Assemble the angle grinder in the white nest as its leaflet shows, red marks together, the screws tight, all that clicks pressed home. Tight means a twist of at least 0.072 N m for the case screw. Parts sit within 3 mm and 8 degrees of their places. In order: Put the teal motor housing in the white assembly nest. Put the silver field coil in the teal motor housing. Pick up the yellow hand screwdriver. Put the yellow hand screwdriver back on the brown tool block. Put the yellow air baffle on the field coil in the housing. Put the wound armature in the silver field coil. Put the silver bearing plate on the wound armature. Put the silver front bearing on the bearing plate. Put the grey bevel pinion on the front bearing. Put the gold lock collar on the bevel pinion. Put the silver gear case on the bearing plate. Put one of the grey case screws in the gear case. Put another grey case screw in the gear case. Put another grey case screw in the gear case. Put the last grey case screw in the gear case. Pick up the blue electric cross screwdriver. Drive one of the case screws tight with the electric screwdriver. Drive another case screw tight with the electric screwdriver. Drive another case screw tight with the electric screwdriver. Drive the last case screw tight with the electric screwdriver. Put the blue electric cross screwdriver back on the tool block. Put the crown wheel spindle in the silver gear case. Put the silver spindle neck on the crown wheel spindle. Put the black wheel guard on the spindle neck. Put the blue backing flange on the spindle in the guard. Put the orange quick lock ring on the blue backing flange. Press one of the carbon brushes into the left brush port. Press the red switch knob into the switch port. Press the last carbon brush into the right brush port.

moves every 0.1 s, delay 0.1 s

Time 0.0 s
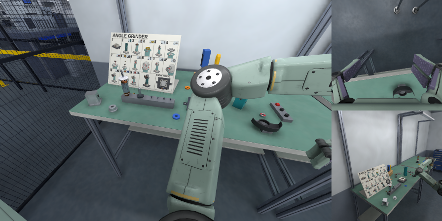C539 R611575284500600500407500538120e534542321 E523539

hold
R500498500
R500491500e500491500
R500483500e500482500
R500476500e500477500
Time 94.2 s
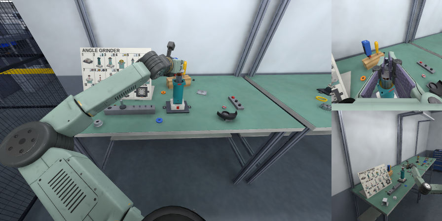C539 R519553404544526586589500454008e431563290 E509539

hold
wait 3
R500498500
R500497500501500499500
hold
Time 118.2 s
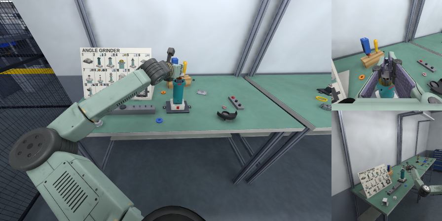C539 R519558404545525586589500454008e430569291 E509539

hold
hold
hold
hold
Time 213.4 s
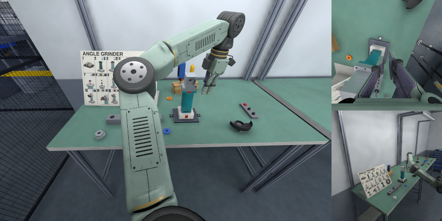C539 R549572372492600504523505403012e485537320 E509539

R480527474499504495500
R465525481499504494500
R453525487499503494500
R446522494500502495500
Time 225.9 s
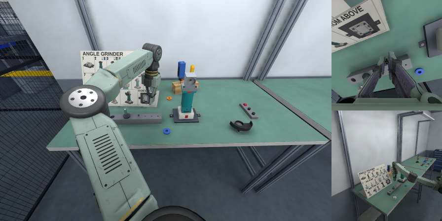C539 R481597392489599497595509469008e455551311 E509539

R515487525508470500500
R516487521508470499500
R515486517507471499500
R517485515507470498500
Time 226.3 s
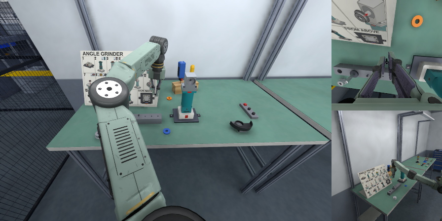C539 R487591404489599502598511514008e467549318 E509539

R517484511506470497500
R518483506505470496500
R519482502504471495500
R520480499503471494500
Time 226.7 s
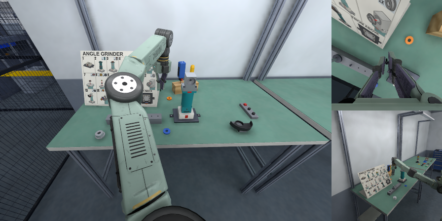C539 R495584409491599506582504556008e475547321 E509539

R520479495502471494500
R522478491501470494500
R524475487499470494500
R525473483497471493500
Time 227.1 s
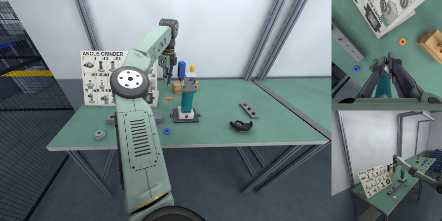C539 R504575407497600507550496586008e480542321 E509539

R526472479496472493500
R525472477495474494500
R523480478495480496500
R517497483497490498500
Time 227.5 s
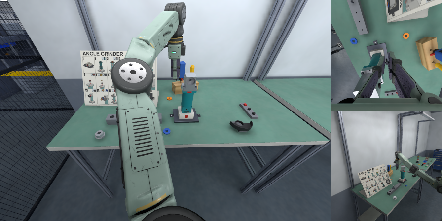C539 R515563398505600502510497599008e483537319 E509539

R511507489
R505506494499499499500
hold
hold
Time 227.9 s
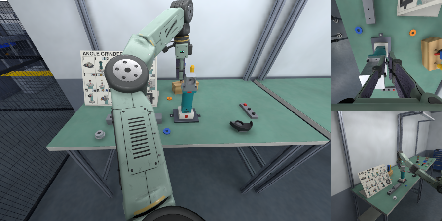C539 R520563393507600500500500600008e480535317 E509539

hold
hold
R501500498
R502500496501501500500
R502500495
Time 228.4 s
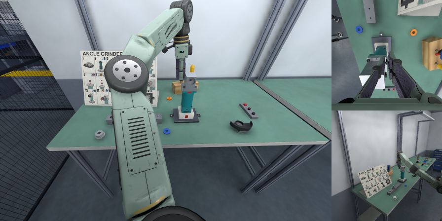C539 R521563393507600500501500600008e480535317 E509539

hold
R500501499
R500503500
R500505500
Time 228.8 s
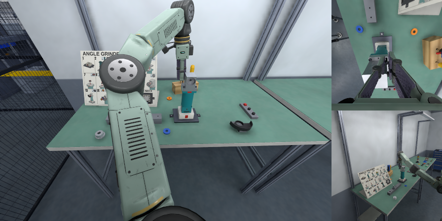C539 R521563391507600501501499600008e478535316 E509539

R500506500
R500506500
R500506500
R500505500
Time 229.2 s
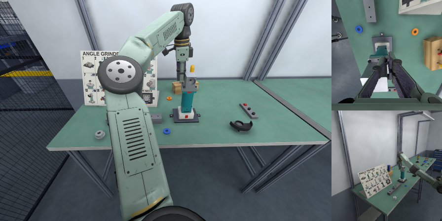C539 R521566391507600501501499600008e477536316 E509539

R500504500
hold
hold
R500500500500500500505
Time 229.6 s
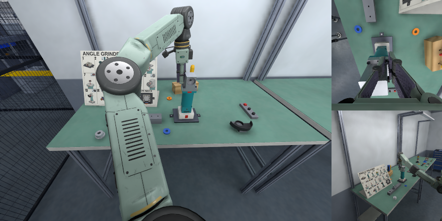C539 R521567391507600501501499600008e476536316 E509539

hold
hold
hold
hold
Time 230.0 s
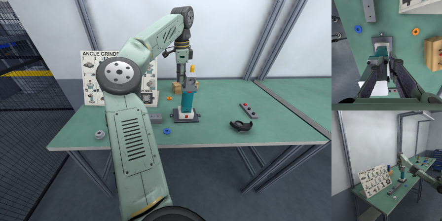C539 R521567391507600501501499600013e476536316 E509539

R495497500
R489495501
R479500501499500499500
R469511500498500497500
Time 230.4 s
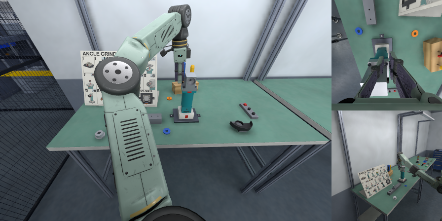C539 R518566392507600501501499600013e476536315 E509539

R460522498497499496500
R453528494498500495500
R452531489499500496500
R451533485501500497500
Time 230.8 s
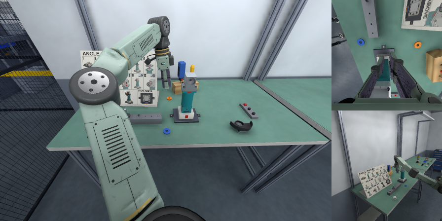C539 R500576389514599498501502600013e463540311 E509539

R454533482502500500500
R455533479503500503500
R458532477502499508500e467514472
R462528477500497512500e476513478
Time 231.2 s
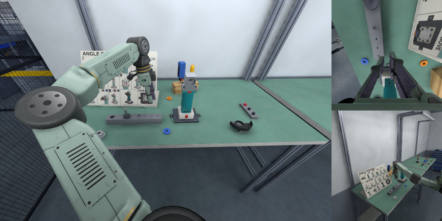C539 R478593379509600502500498600013e441548295 E509539

R469523482499496513500
R475517486499497512500
R485509492499498508500
R493504497
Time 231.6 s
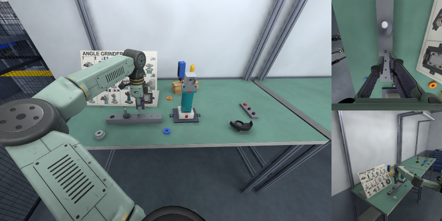C539 R467600373493600501496499600013e437548289 E509539

hold
hold
R501500500499500500507
hold
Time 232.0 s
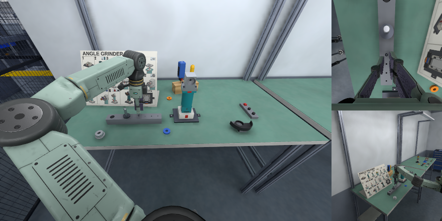C539 R467600373493600500496500600013e437548290 E509539

R500500500500500500500
hold
hold
R501506500
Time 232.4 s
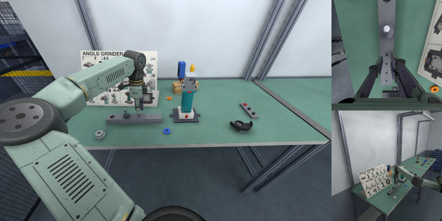C539 R467600373493600500496500600020e437548290 E509539

R501514500
R500518499499500499500
R500516499
R500511500
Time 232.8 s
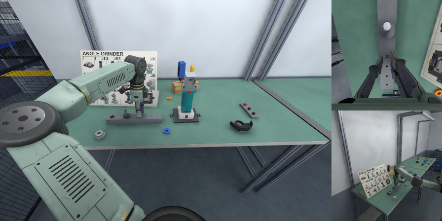C539 R467606372493600499496501600020e436550290 E509539

hold
hold
R500499500500500500487
hold
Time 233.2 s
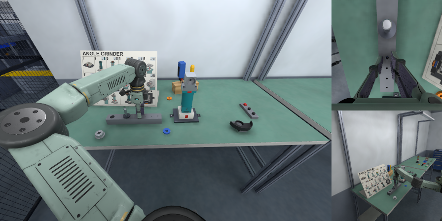C539 R467608373494600499496501600020e436551290 E509539

R500500500
hold
hold
hold
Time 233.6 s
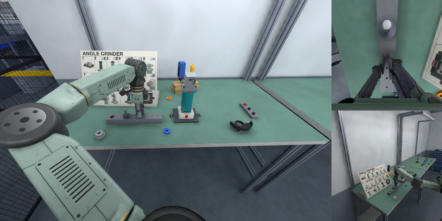C539 R467608373494600499496501600008e436551290 E509539

hold
R500493500
R500483500
R507480503501499499500
R517484507502498497500
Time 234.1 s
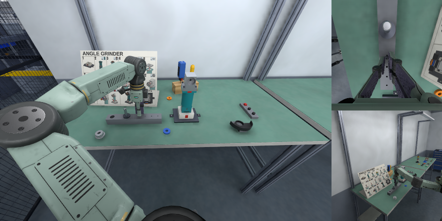C539 R467604372493600499496501600008e436549290 E509539

R526487513502499496500
R530486519503499494500
R537482524504500493500
R542479529505500492500
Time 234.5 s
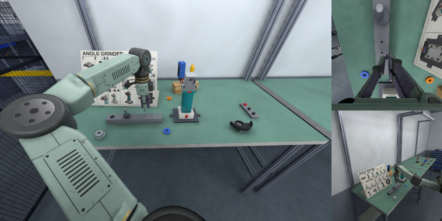C539 R477598378500600502494498600008e440548295 E509539

R544477531505501493500
R545476532506501493500
R545475531506501494500
R546474530505502495500
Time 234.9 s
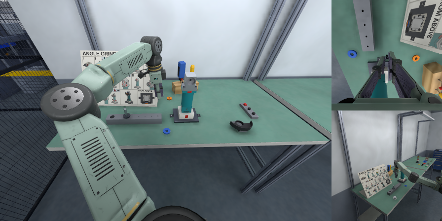C539 R495588391510599509494491599008e451547306 E509539

R547474527504502497500
R547474524504501499500
R548472518502500501500
R548471511500500503500
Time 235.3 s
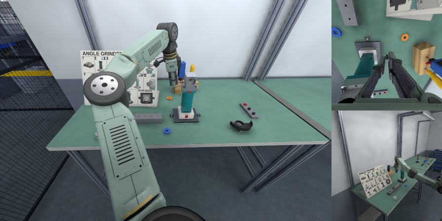C539 R515576404516598514496486599008e469544317 E509539

R545473501497499507500
R544475490494497511500
R537479479492495513500
R526485472491495513500
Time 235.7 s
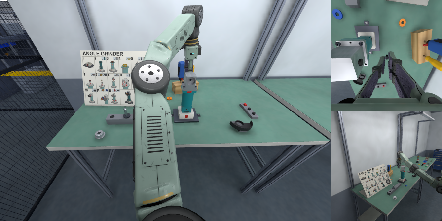C539 R535565405506599509495491599008e497539323 E509539

R510494475493496510500
R497506483
R492509491
hold
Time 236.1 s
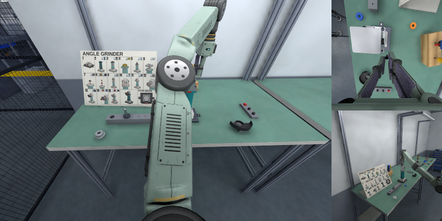C539 R541562395493600500490499600008e506537323 E509539

hold
hold
R499501500
hold
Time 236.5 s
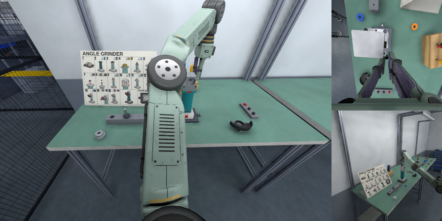C539 R541563394493600500490499600008e503537322 E509539

R499500499499500500500
R499500497498500500500
R498500495497501500500
R498500495497501500500
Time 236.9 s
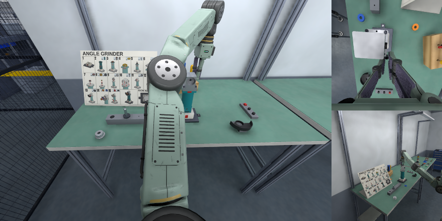C539 R540563393493600498490501600008e503537322 E509539

R499500497
R500501499499500500500
R500502500
R500505500
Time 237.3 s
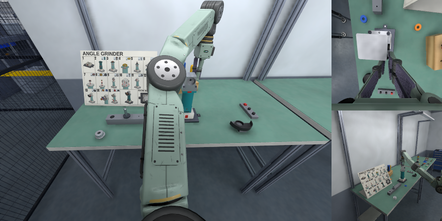C539 R540563392493600496491504600008e502537323 E509539

R500506500
R499506500
R500506500
R500505500
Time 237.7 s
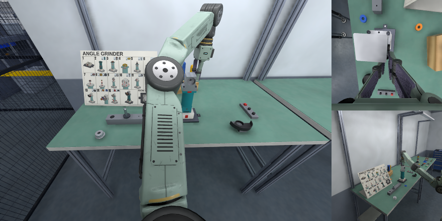C539 R540565392493600495491504600008e501538323 E509539

R500504500
R500503500
hold
hold
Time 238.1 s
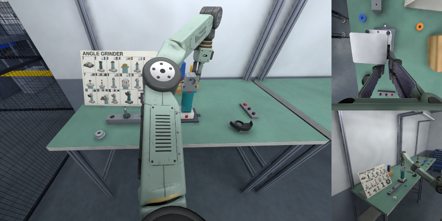C539 R540567392493600495491504600008e500538323 E509539

hold
R500500500500500500504
hold
hold
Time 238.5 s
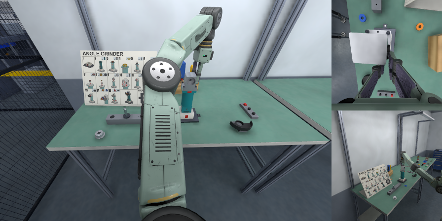C539 R540567392493600495491504600012e499538323 E509539

hold
R503498500
R509495501
R515498506502500502500
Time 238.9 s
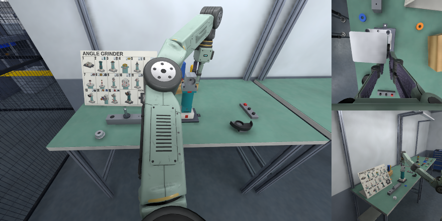C539 R541567392493600495491504599012e500538323 E509539

R517508516506501506500
R514520527509502508500
R509527535510503507500
R501527537510503504500
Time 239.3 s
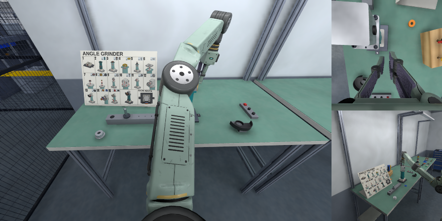C539 R547572401485599504493495600012e511541325 E509539

R490520532508504499500
R476511526506505495500
R460504521505508493500
R449499516505510497500
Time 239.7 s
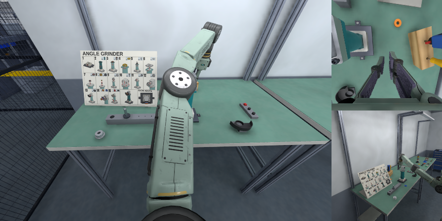C539 R540579413488598515499485599012e510546327 E509539

R442496512506512504500
R446496508507513511500
R453499506507512515500e463495490
R466500505506509514500e473501494
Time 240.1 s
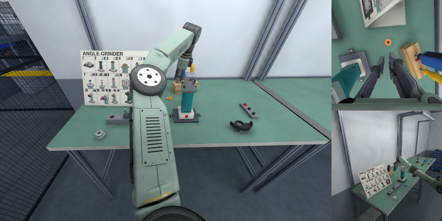C539 R517578418482595526519477596012e490543324 E509539

R484500503503504508500
hold
R501500500500500500500
hold
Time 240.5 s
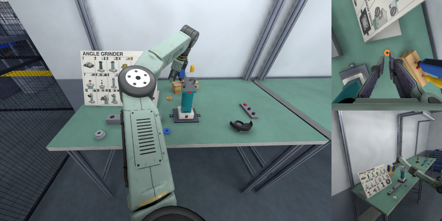C539 R510578418474592531527476593012e483543322 E509539

hold
hold
B501497500
B502494500
B502490500
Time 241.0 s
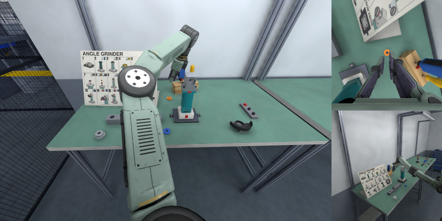C539 R510578419475592531527476593012e484543322 E509539

B503487500
R500500499 B504483500
B505480500
B506478500
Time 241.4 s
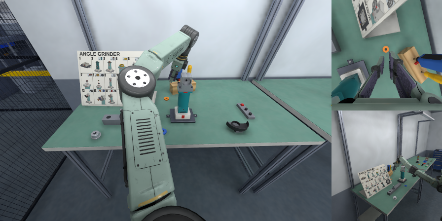C539 R510578418475592531527476593012e483543322 E509539

B506475500
B507472500
B508469500
B508467500
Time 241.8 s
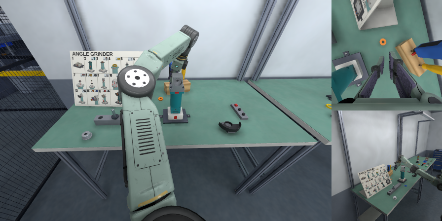C539 R510578418475592531527476593012e483543322 E509539

B509464500
B509463500
B510460499
B510459499
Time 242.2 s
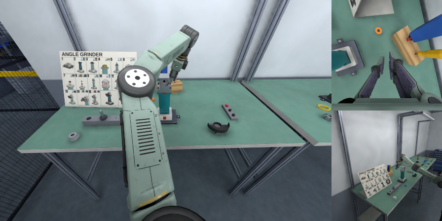C539 R510578418475592531527476593012e483543322 E509539

B511458500
B511457500
B511456500
B511456500
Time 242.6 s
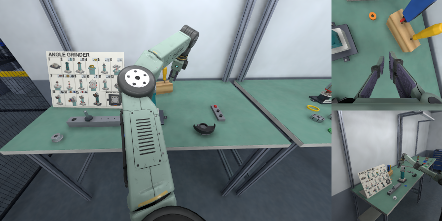C539 R510578418475592531527476593012e483543322 E509539

B511455500
B511454500
B511455500
B511457500
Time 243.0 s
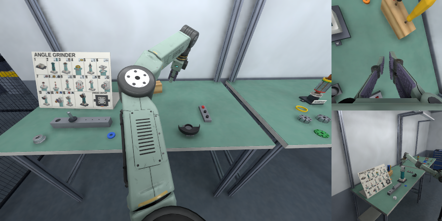C539 R510578418475592531527476593012e483543322 E509539

B511456500
B511457500
B510459500
B510461500
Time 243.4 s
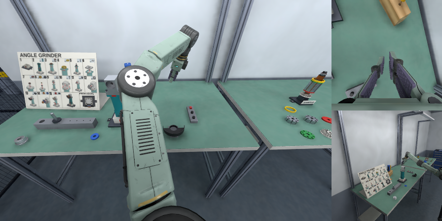C539 R510578418475592531527476593012e485543323 E509539

B509463500
B509464499
B508467499
B508469500
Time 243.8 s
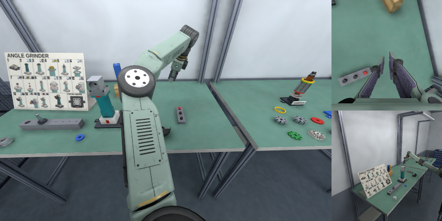C539 R510578418475592531527476593012e483543322 E509539

B507472500
B506475500
B506477500
B505481500
